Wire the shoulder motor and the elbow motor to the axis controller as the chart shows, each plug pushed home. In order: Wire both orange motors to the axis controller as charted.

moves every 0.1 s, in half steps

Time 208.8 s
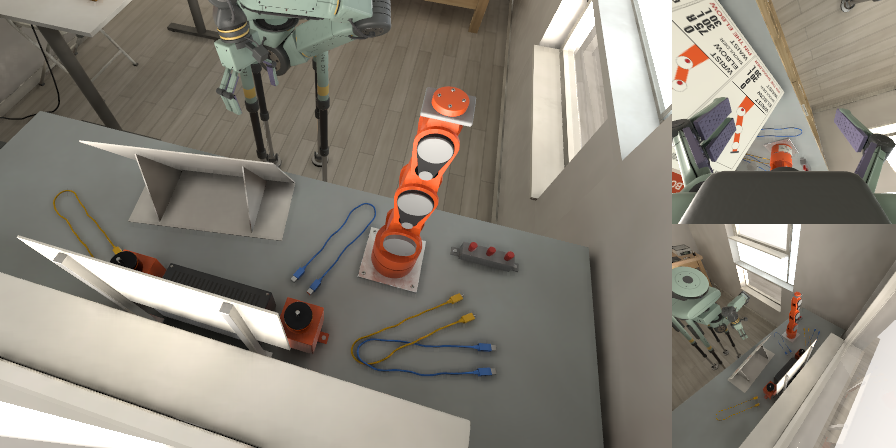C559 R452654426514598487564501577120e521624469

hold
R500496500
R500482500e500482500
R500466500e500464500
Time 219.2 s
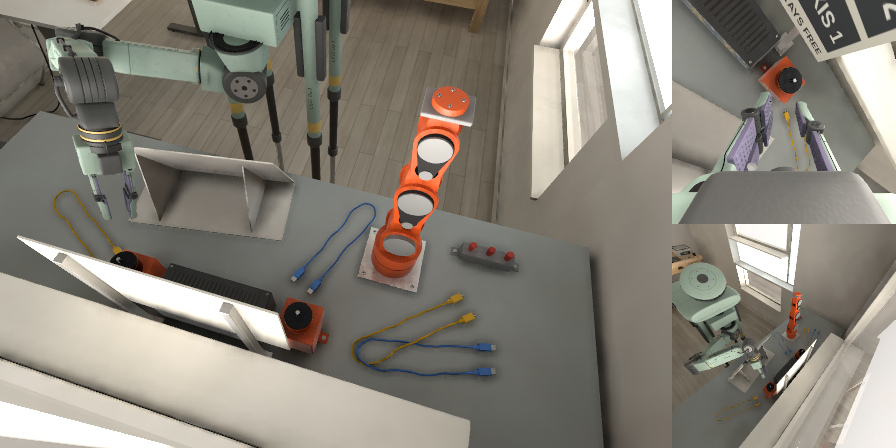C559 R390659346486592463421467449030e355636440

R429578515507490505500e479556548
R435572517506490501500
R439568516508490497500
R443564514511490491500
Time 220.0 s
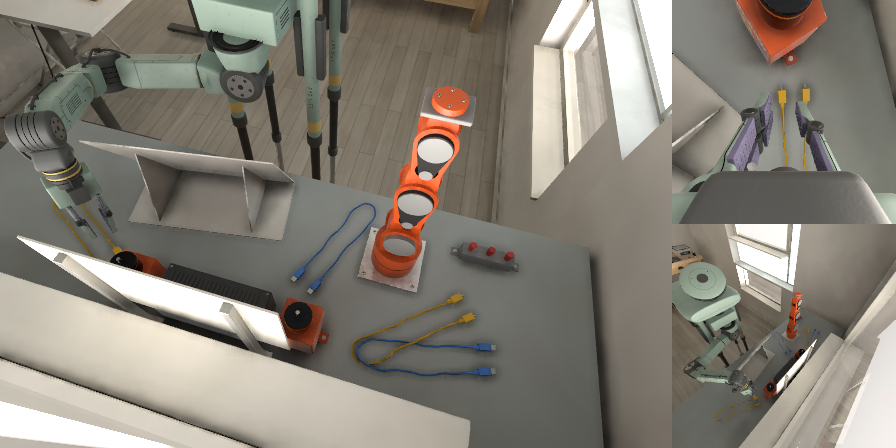C559 R365687352506597476427488432030e351657451

R451564513514490478500
R468554505508494485500
R486542501505496493500
R498522498
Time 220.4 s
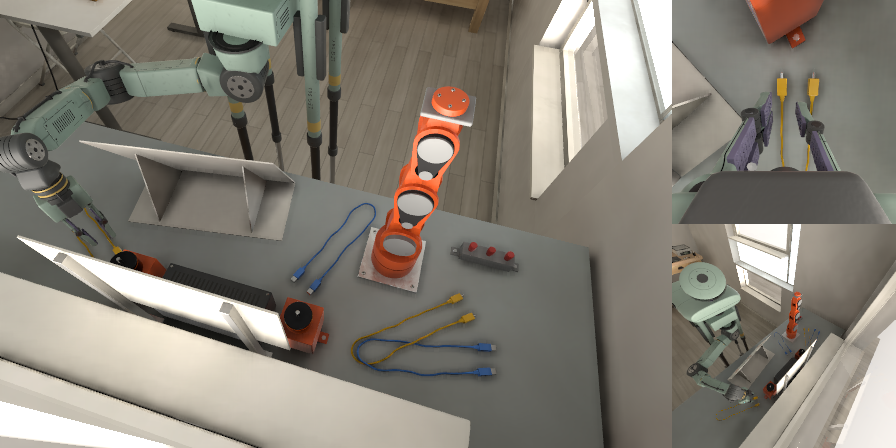C559 R359698354517597483430500429030e352665451

R500508498
R500500500
R500500500500500500500
R500502500e498492504
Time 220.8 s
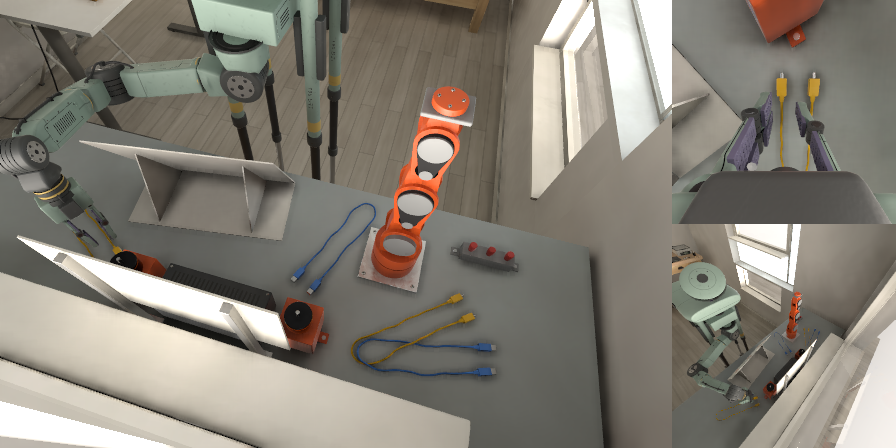C559 R359698354517597483430500429030e352665451

R506514497e500502500
R510528495e502516498
R511538493e502518502
R507542493
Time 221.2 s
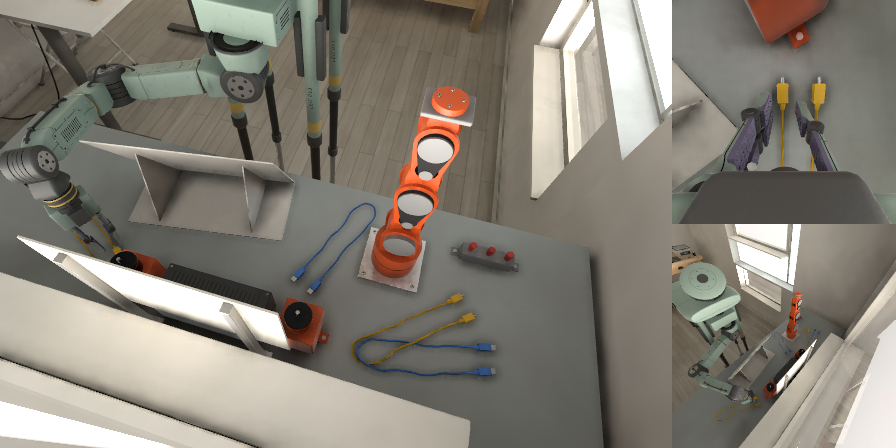C559 R361705352517597483430500429030e352667451

R506532495
R506524495
R502512498
hold
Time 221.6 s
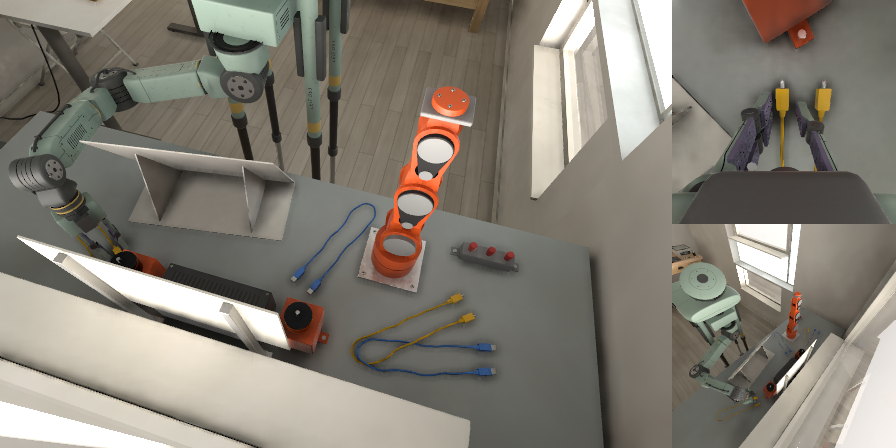C559 R361709352517597483430500429030e352670450

hold
R500500500500500500470
hold
hold
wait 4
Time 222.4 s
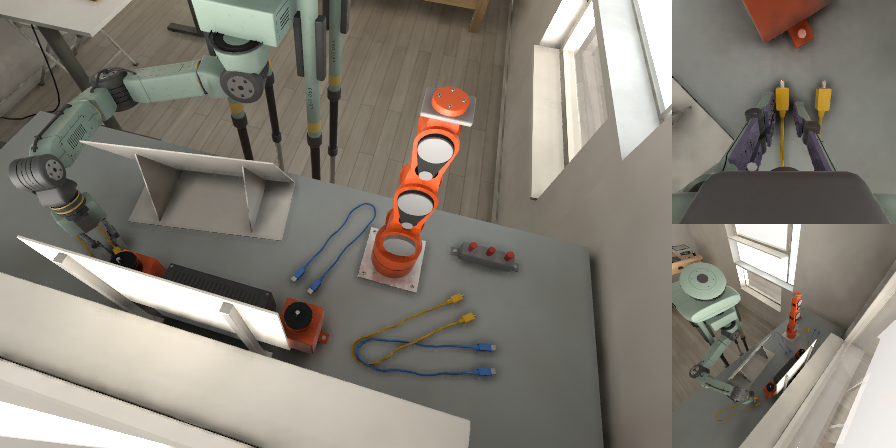C559 R361709352517597483430500429020e352670450

hold
hold
hold
hold
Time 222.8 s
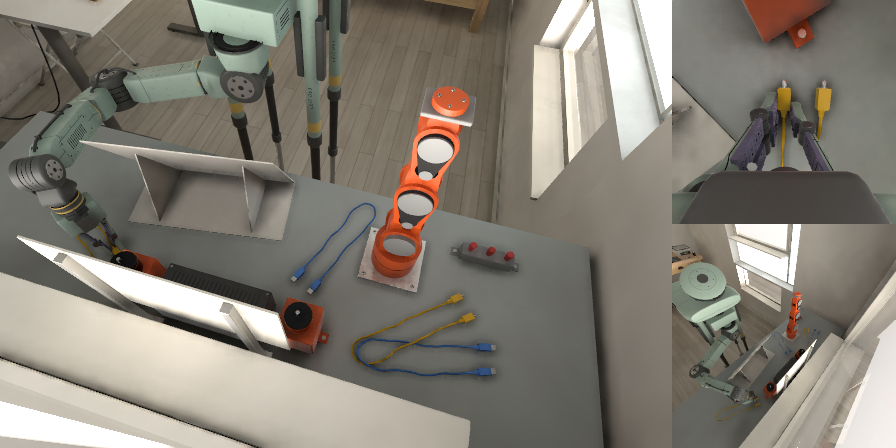C559 R361709352517597483430500429015e352670450

hold
hold
hold
R496478504
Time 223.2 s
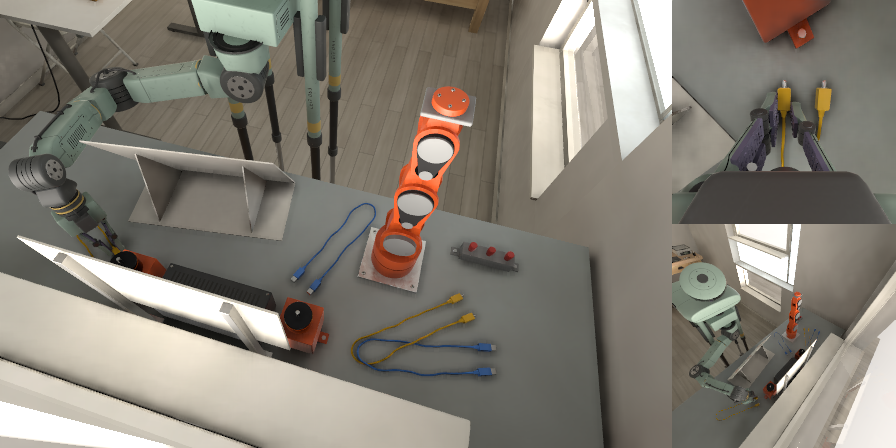C559 R361709352517597483430500429015e352670450

R495452507
R503434510500498500500
R515424510498496500500e496458500
R537428508496492502500
